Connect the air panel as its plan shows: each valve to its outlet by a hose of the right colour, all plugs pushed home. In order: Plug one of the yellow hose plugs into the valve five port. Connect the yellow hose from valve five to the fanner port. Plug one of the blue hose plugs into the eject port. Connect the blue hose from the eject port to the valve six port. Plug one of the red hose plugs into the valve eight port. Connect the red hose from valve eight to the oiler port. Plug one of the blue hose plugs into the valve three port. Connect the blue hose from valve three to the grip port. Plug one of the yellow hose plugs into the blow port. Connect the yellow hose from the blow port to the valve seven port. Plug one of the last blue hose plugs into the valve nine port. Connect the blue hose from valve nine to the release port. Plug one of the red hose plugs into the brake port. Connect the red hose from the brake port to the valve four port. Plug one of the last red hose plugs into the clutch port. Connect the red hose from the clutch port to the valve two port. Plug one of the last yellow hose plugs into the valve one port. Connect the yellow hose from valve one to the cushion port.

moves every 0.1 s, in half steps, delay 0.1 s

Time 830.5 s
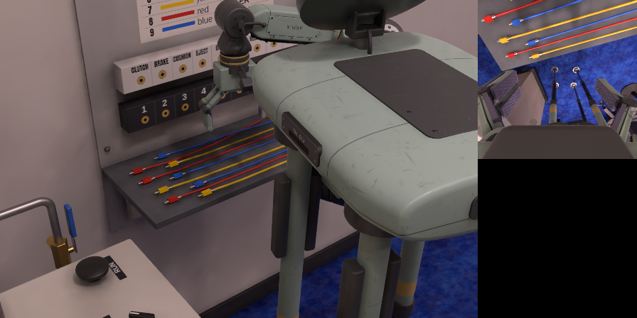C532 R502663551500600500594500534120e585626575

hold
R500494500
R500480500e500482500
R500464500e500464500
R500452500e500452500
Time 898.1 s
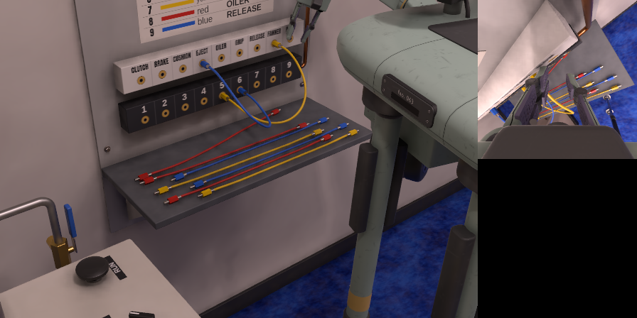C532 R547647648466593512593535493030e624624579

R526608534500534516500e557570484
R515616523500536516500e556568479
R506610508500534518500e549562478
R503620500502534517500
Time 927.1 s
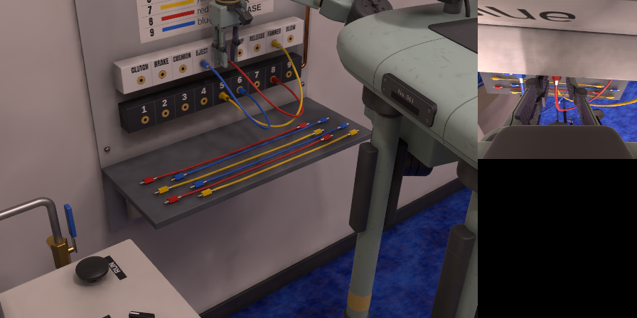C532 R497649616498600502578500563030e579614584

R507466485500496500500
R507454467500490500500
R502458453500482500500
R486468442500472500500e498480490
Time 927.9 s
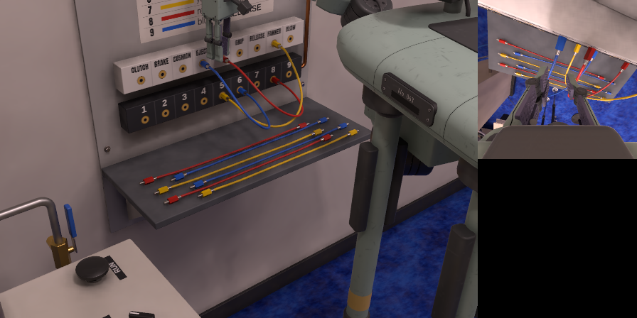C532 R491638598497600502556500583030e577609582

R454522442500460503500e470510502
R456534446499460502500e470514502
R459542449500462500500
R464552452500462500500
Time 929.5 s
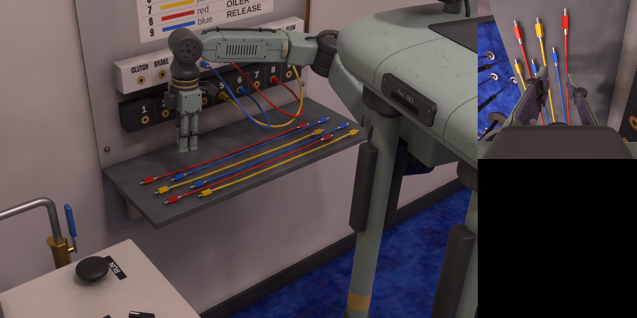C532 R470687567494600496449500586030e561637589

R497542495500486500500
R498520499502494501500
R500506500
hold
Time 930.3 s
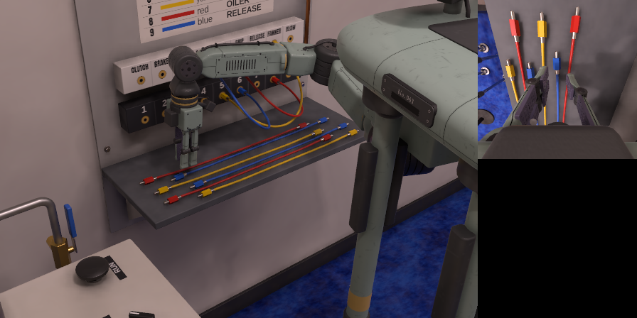C532 R469696566493600495441500581029e561642589

R497542497499496502500
R498534499
R498524499500498500500
R498512499
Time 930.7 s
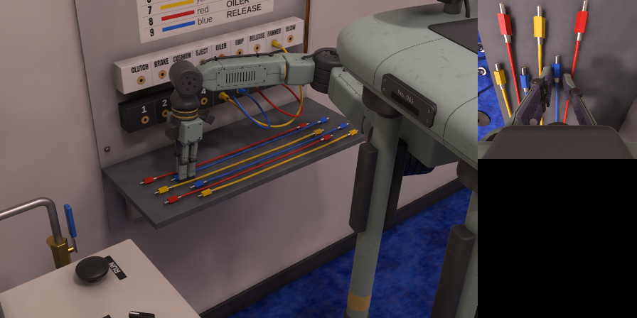C532 R468705566493600494439500579019e561648590

hold
hold
R500502500500500500481
hold
hold
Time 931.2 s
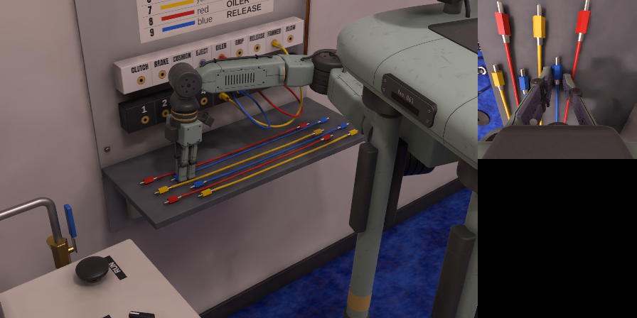C532 R468705566493600494438501579018e560649590

hold
hold
hold
hold
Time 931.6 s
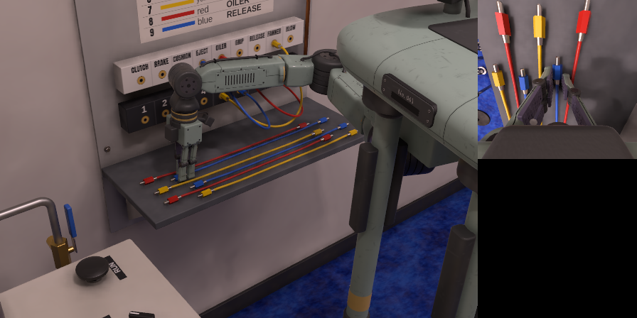C532 R468705566493600494438501579015e560649590

hold
R502484501500504500500e503482500
R503468503500508500500
R502454501500516500500
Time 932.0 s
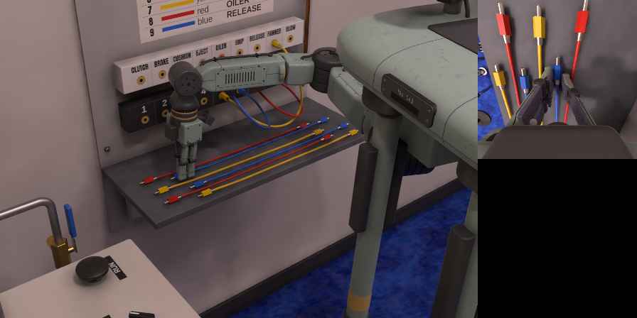C532 R468704566493600494440500580014e560648590

R498454499501526498500
R490466497501532498500
R485482493500534500500
R485488496500538500500
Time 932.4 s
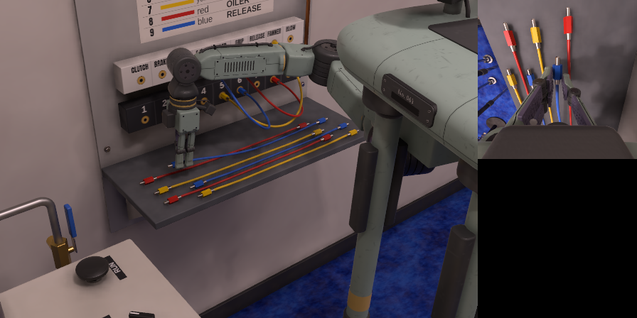C532 R467696566493600496456500590014e560643589

R489486501500540500500e491482495
R495484503500538500500e495480496
R496486505500538500500e500482497
R498488506500538500500
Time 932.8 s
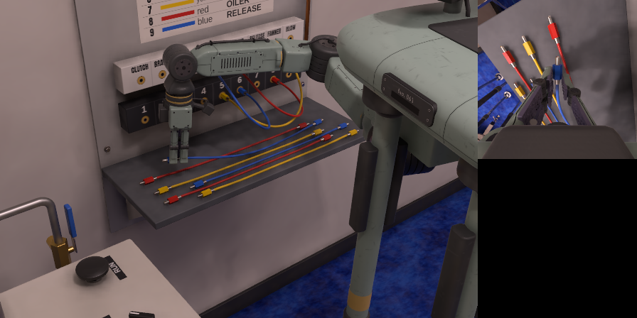C532 R466693566492600498482500598014e558640588

R498488506500538500500
R501488506500536500500
R499488507500538500500
R501488508500538500500e498480496
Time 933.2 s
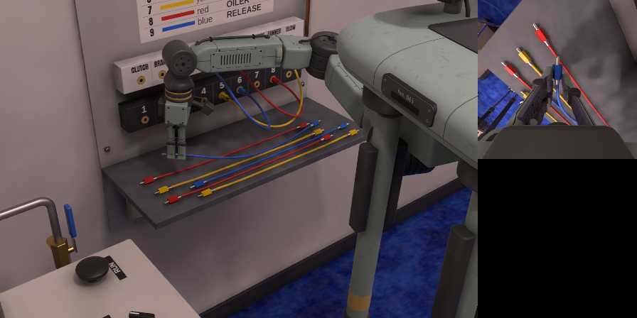C532 R465690567492600500509500600014e558637588

R501486508500538500500
R502486510500536500500
R504488511500538500500
R505488512500538500500
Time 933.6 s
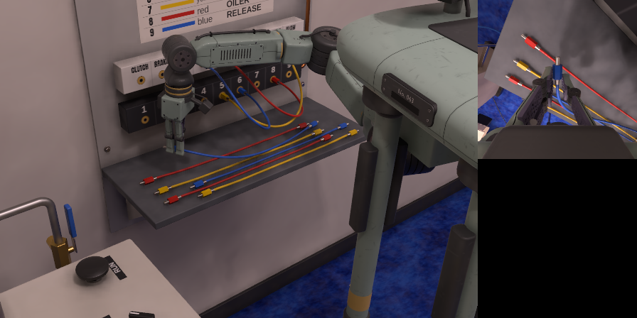C532 R465688569492600503536500593014e558634587

R507484516500538500500
R512480523500534500500
R517476532500530500500e520480501
R529472547502532501500e532476503
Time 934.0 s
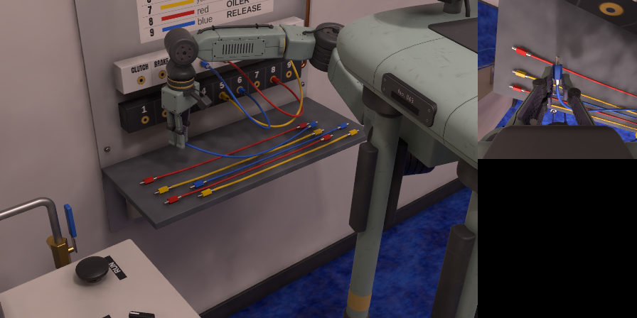C532 R468684573493600505559500581014e560632587

R536470560502536501500e543478504
R538472567502534501500e540484504
R534474569502532501500e536486503
R518480556502522501500e520490501
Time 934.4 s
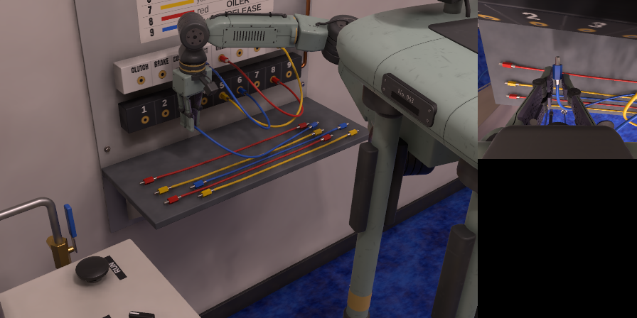C532 R475678585494600507577500564014e567628588

R506488541500512500500
R498496522501504498500
hold
hold
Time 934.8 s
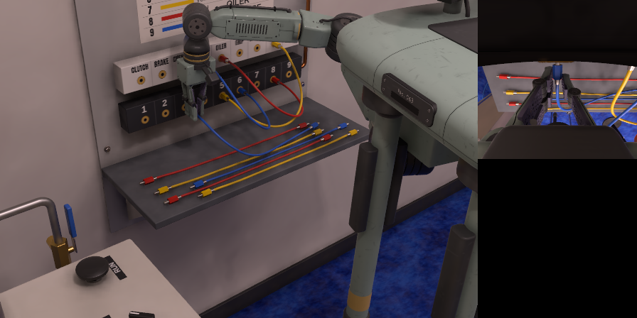C532 R476676593494600508582500558014e569627588

hold
hold
R496500505500498500500
R493500512500496500500
R493502512
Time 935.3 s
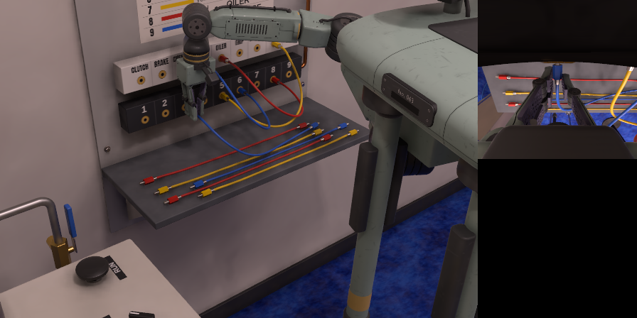C532 R476676593494599508581500558014e569626588

R492502509
R494500508502500501500
R494498508
R496500505503500503500
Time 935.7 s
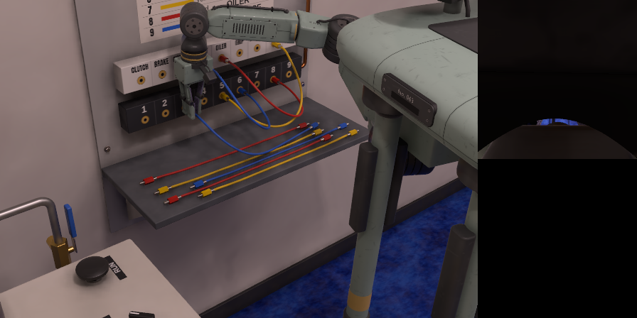C532 R474676595494599508581500559014e568627588

R496500505508500506500
R496498505509500508500
R495496506509500508500
R495496509509500508500
